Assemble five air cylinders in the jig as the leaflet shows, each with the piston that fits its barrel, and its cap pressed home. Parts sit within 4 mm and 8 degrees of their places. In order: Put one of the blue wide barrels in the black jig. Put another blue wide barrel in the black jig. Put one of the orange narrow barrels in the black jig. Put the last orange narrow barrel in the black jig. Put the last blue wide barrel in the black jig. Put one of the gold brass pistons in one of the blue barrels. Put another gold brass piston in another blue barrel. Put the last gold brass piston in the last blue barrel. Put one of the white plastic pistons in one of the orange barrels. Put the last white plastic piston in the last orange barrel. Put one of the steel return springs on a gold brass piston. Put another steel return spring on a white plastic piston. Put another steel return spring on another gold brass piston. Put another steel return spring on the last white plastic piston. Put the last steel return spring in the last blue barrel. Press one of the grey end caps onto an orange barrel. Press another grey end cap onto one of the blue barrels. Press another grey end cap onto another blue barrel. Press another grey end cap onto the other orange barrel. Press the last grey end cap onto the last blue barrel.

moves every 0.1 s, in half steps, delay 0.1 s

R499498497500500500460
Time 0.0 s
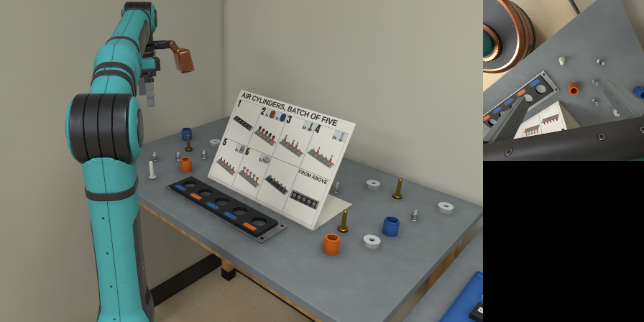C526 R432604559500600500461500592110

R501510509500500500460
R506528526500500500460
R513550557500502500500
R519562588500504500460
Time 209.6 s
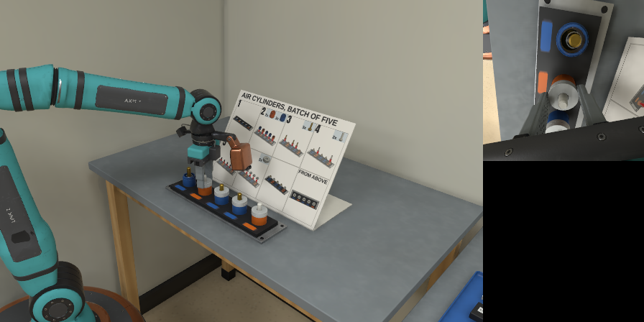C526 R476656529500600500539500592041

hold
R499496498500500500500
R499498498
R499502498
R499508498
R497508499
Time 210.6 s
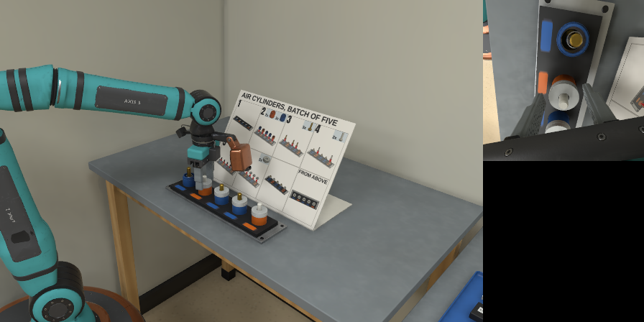C526 R476657529500600500539500592056

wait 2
R499472498
R500450500
R499438509498500496500
R494448527496502491500
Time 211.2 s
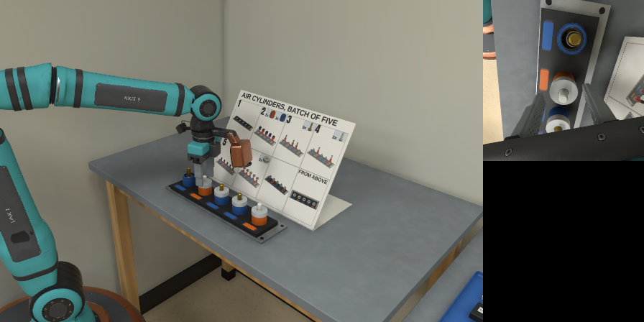C526 R477653529500600500539500592056

R486460558491506480500
R477468588487508471500
R474476613484510465500
R477484619483510464500
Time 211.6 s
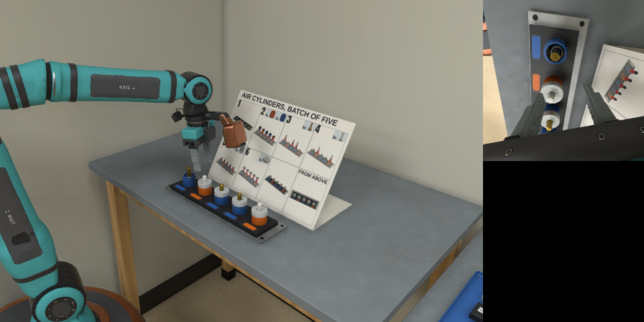C526 R474646539512599494542500591056

R483492627481510462500
R486498632482510462500
R485500639481510462500
R486502643482510464500
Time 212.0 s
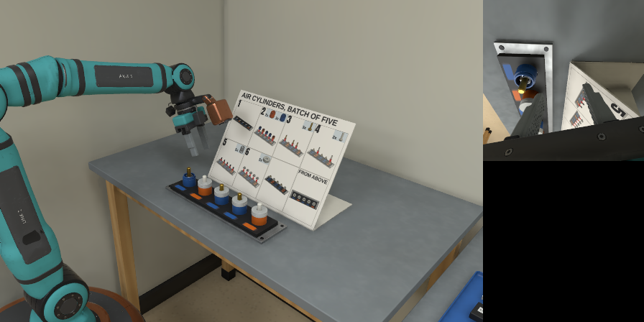C526 R472645560533593482548500588056

R492502643483510468500
R501504642484510472500
R520510636488508479500
R538516630491508484500
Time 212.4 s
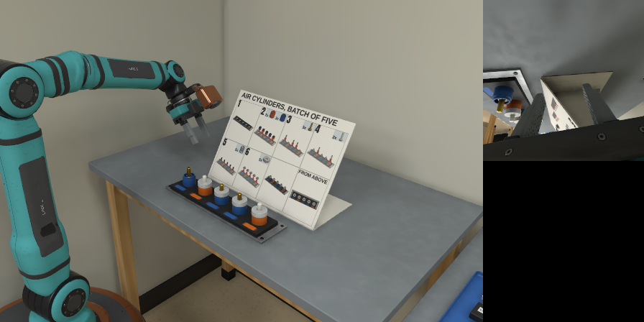C526 R471645584548583470553500585056

R559522618494506492500
R575526606498506497500
R592528583500506500500
R606528561502508499500
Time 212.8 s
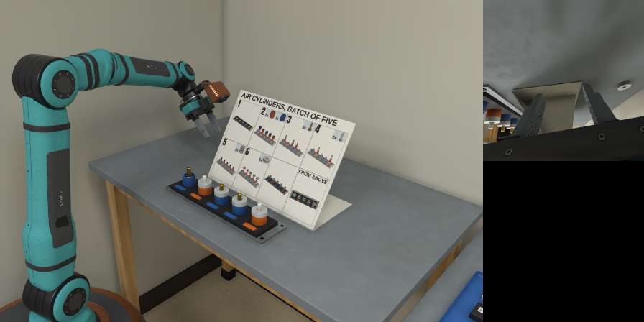C526 R481649605551579465557500582056

R621524539502508499500
R631520524502508499500
R640516508501508502500
R645514496501508502500
